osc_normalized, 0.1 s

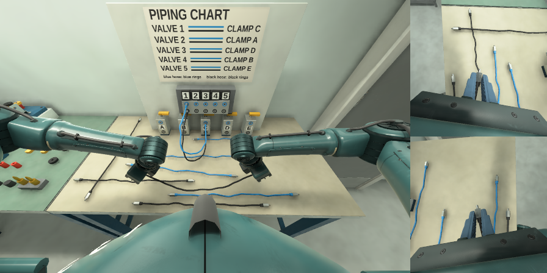R 381 -213 112, 15 -54 -83, -96 -26 0, 13. L 374 243 120, 20 54 -82, 94 -35 0, 13. Base. Head 0 45. Camera 110 0 567, 71 0 -71, 0 -100 0

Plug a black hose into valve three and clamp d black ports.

[0.004, 0.004, 0.007, 0.000, 0.000, 0.000, 1.00, 0.002, -0.005, 0.009, 0.000, 0.000, 0.000, 1.00, 0.000, 0.000, 0.000, 0.000, 0.000]
